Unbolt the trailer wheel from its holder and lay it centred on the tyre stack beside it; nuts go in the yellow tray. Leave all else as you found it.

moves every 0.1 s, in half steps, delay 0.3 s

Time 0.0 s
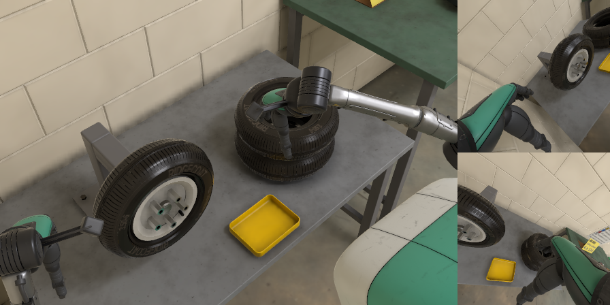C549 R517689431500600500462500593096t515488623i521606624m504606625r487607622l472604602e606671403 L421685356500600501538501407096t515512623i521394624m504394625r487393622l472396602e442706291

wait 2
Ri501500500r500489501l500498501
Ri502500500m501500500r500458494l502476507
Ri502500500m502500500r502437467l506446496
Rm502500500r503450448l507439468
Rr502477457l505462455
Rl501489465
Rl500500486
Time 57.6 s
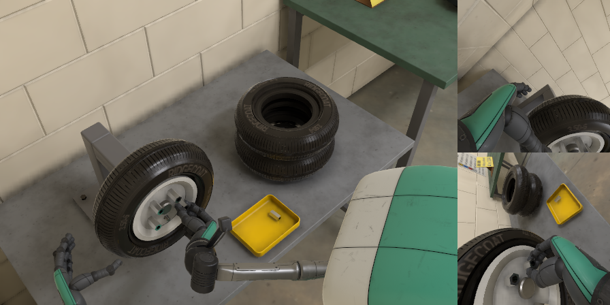C549 R464742424434500575559562551005t515535624i523560626m505551623r490541557l479541552e559742384 L418736394549500587587499451096t515521618i521385619m504385620r487384617l472387596e482741288

R502494500583500407500t506524490i495483493m500494498r500502499e501480544
R502494498583500407500t509523491m500493498
R500496498581500407500e524480557
R500496498581498407500t511524490i495483493
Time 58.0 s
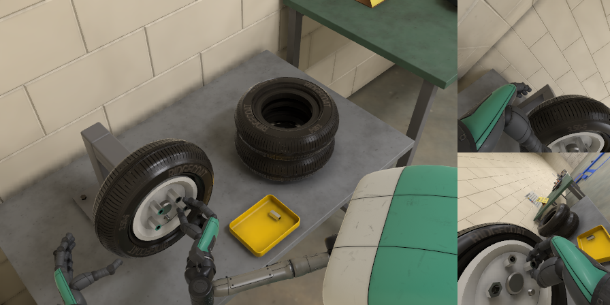C549 R464742425434500576575489565001t507538622i526557625m505552623r490541557l478542551e556738390 L418736395549500587587499451096t515521618i521385619m504385620r487384617l472387596e482741288

R500496498581498407500e544468575
R498498498581498407500t512524490i495482492
R498500496581500407500e555448580
R498500496581500405500
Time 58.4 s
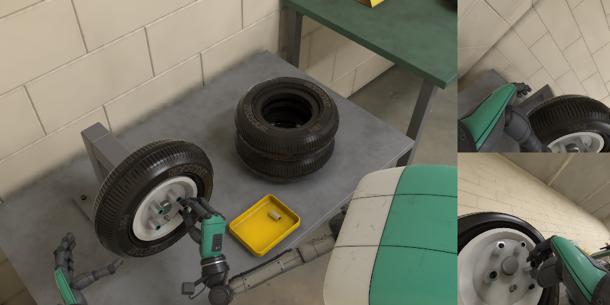C549 R465742425435500576541416536001t507538622i525557625m505551623r490543556l478542551e561734401 L419736395549500587587500451096t515521618i521385619m504385620r487384617l472387596e482741288

R498502498581498405500t513525490i496480492
R498502498581498405500e560424568
R498504498581498405500
R498506496581500405500t514523490i490481491e542422547
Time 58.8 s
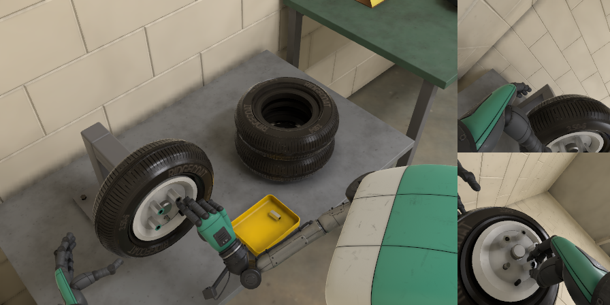C549 R465741425435500576478404481002t509538623i524558626m505551623r490543556l478542551e572724417 L419736395549500587587500451096t515521618i521385619m504385620r487384617l472387596e482741288

R498508496564498424500
R500508496533498459500t516522490i491480490m500496498
Rt515524489i496479491m500499500
Ri498479491m501501501
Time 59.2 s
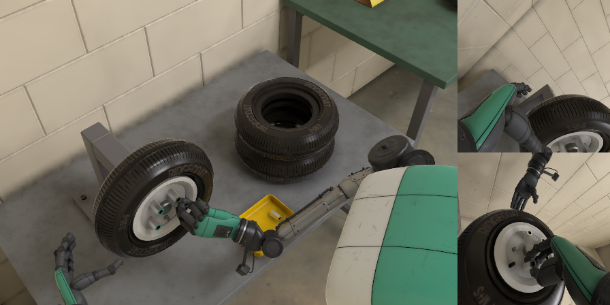C549 R465740425435499576430461440000t508540622i529556626m506550623r490543556l478542551e583709429 L419736395549500587587500451096t515521618i521385619m504385620r487384617l472387596e482741288

Rt514526488i496476489
R498508498498500498500t508513496i495488496
R498510498498500496500t500499500i497500500m500499499
R500510498500502496500t500498500i496503501m499500499
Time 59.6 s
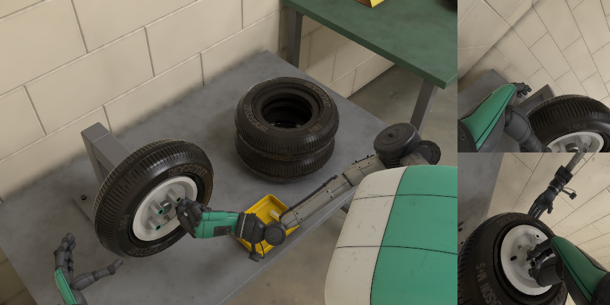C549 R465740424434499576426483435000t511538623i526559626m506548623r490543556l478542551e585705431 L419736395549500587587500451096t515521618i521385619m504385620r487384617l472387596e482741288

R498510498500502496500t501498500i499502500m500501499
R498508500482500515500t501498500i499502500m500503500
R500508500452500550500t501498500i499503499m500504500e485544480
R500508500427502580500t503492500i499507499m500516502r500498504l500498502e467570465
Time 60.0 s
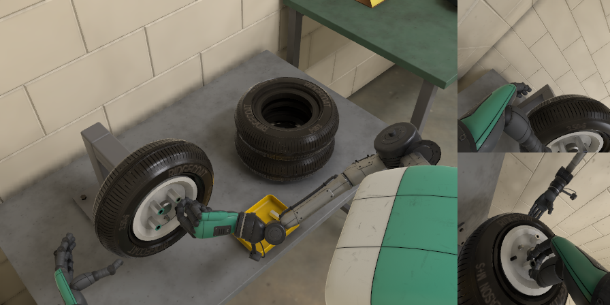C549 R465740424434499575425485435003t509536623i525561627m506548623r490543556l478542551e585704431 L419736394549500587587500451096t515521618i521385619m504385620r487384617l472387596e482741288

R498508498417500593500t504489501i499510499m500523503l501497503e450582450
R498504496415500597500t504491501i500506499m500523502r500498507l501498505e442584436
R498498498415502599500t502496501i500501500m501514501
R500492502415504601500t501500500m500508501e433572418
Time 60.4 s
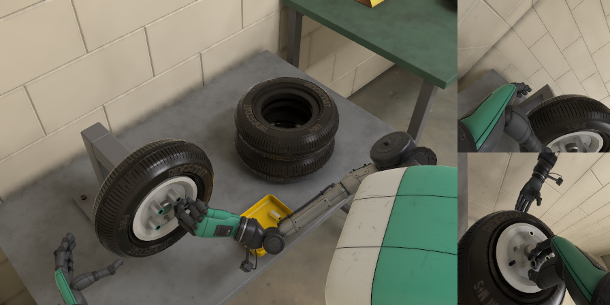C549 R465741425435500576435449444012t511532623i524565626m505554623r490542557l478541551e582711428 L419735395549500587587500451096t515521618i521385619m504385620r487384617l472387596e482741288

R502490506413504601500m499509503r500500502l500500502e433558416
R502498502413502597500m500502502r500500502e437548416
R502500500413502597500m500496500r500500502l500500502
R502502500413504597500m500494500l500500502
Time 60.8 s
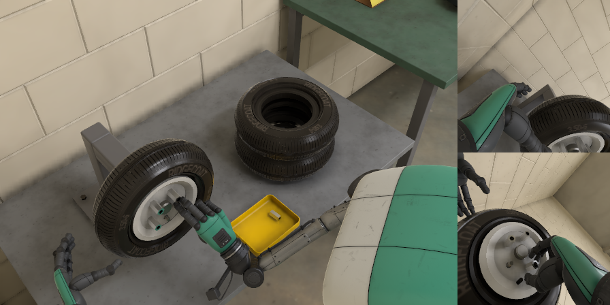C549 R464741424434500575489401490032t514524624i523570626m506572624r490540563l479539556e570727415 L418736395549500587587499451096t515521618i521385619m504385620r487384617l472387596e482741288

R504502500413504597500e462524431
R504502500413504597500
R504502500413504595500e484516452
R504504500415502595500
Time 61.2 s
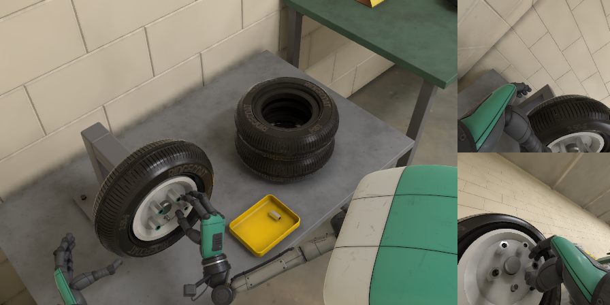C549 R464741424433500574550426545030t514525624i523569626m506572625r490540565l479539559e560735399 L418736395549500587587499451096t515521618i521385619m504385620r487384617l472387596e482741288

R502502500415502595500e509518466
R502502500415502593500
R500498500417500593500e527524469
R502500500417500593500t501503501i500494500m500494500
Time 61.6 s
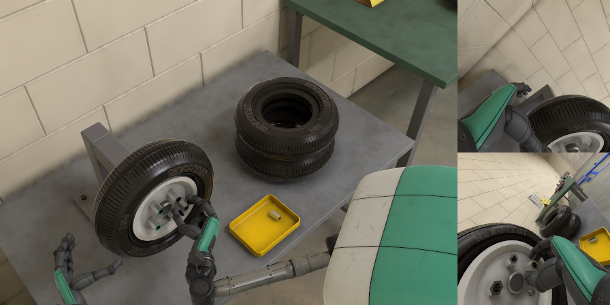C549 R464741424434500575575508566029t514525624i523569626m506570626r490540566l479539559e556739389 L418736395549500587587500451096t515521618i521385619m504385620r487384617l472387596e482741288

R500498500417500595500e543528465
R502500500417500593500t500504500i500493499m500494499
R502500500419500593500t500506500i500493500m500494500e553526458
R502498500432500576500i500494500m500494500
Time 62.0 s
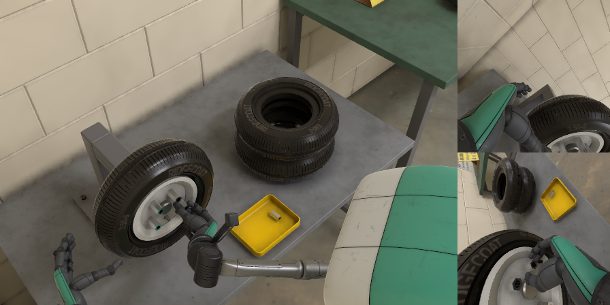C549 R464742424434500575543582537028t515526624i523568626m506568626r490540566l479539559e562744382 L418736395549500587587500451096t515521618i521385619m504385620r487384617l472387596e482741288

R500498500463500543500t500505500i500495500m500495500e525510469
Rt500500499i500498499m500494499
Rt501506498i499496498m500497498
R500500500t502511497i499494498m500496498r500500498l500500498
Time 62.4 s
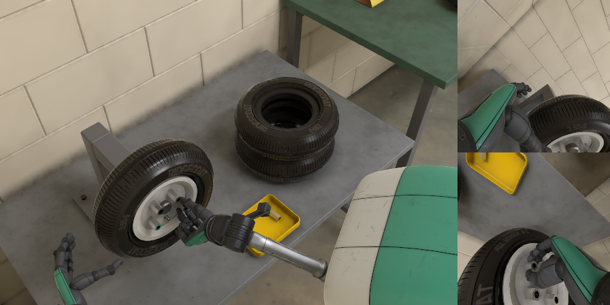C549 R465741424435501576482597484014t515531625i524560626m506560626r490540566l479539559e571749373 L418736395549500587587500451096t515521618i521385619m504385620r487384617l472387596e482741288

R500498500515500483500t502513497i499494498r500500497l501500497
R500500498544498449500
R500500500571498420500t501511497i499493498m500496498r500500497l501501497
R500500500583500407500r500500497e452476548
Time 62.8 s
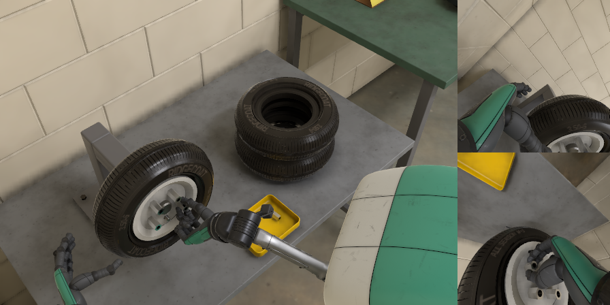C549 R464741424435500576477595480011t515532624i524558625m506558625r490540565l478539559e572749371 L418736395549500587587499451096t515521618i521385619m504385620r487384617l472387596e482741288

R500500500583502405500t500512496i498492498m500496498l500500498
R500500500583502405500t500514496i498491497m500495498r500500497l500500498e455472541
R500500498583500403500t500515495l500500498
R500500500585500403500r500501497l500501498e471474537
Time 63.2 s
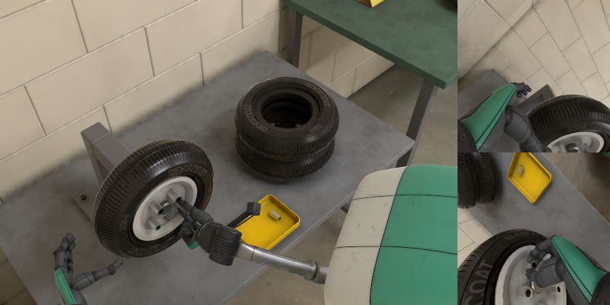C549 R464741424434500575523595520010t516533624i525559626m506557625r490540561l479540555e565746378 L418736395549500587587500451096t515521618i521385619m504385620r487384617l472387596e482741288

R500500500583500405500l500501498
R500500500583500405500e489478538
R500500498583500407500t501514496m499494497r499501499l500501499
R500500500583500407500
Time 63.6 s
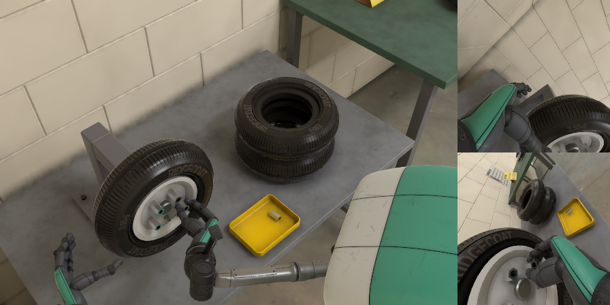C549 R464741424434500575570536561010t515533624i525559626m507558625r490541558l479540553e558741385 L418736395549500587587500451096t515521618i521385619m504385620r487384617l472387596e482741288

R500500500583500407500e524482557
R500500500583500405500r500501499
R500500500583500405500
R500500500581500407500e553462580
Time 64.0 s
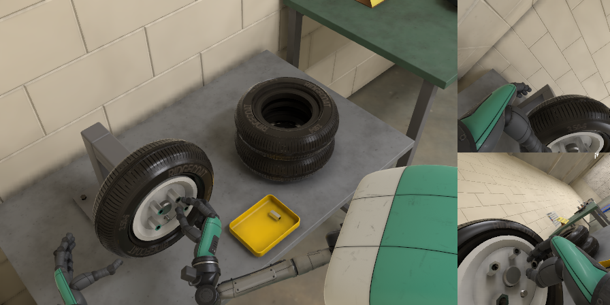C549 R464741424434500576566451557009t515534624i525559626m506558625r490542557l478541551e558737393 L418736395549500587587500451096t515521618i521385619m504385620r487384617l472387596e482741288

R500500500581498407500
R500500500581498405500
R500500498583498405500e565432578
R500500498583498405500
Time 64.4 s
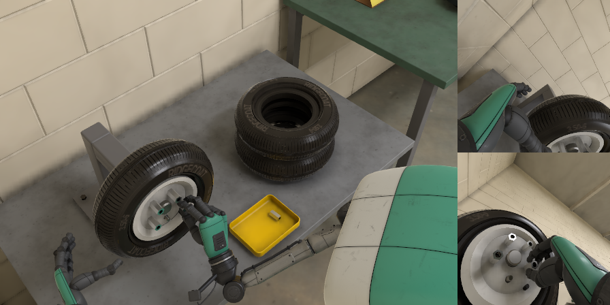C549 R464741424435500576513402512009t515534624i525558626m505558625r490543556l478542551e566732408 L418736395549500587587500451096t515521618i521385619m504385620r487384617l472387596e482741288

R500502498581498407500e554422560
R500502498579498407500
R500502498568498422500t501508497i498495498m500496498
R500500498540498453500t500501500i500499500m500499500
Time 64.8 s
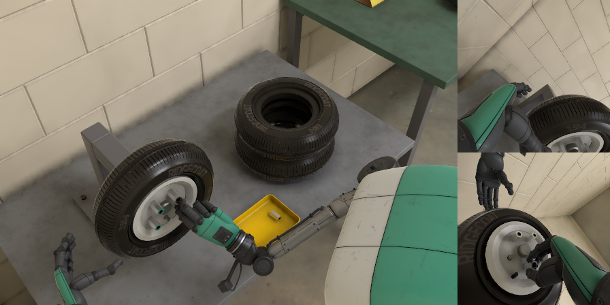C549 R464741424435500576451424458009t515534624i525558626m505558625r490543556l478542551e579719423 L419736395549500587587500451096t515521618i521385619m504385620r487384617l472387596e482741288

R500500498515498481500t500499500i500501500m500501500
R500500498504500494500t501499500i500502500m500502500
R500500500490500510500t501499500i500503500m500502500e494504498
R498500500463500543500t501498500i500503500m500502500
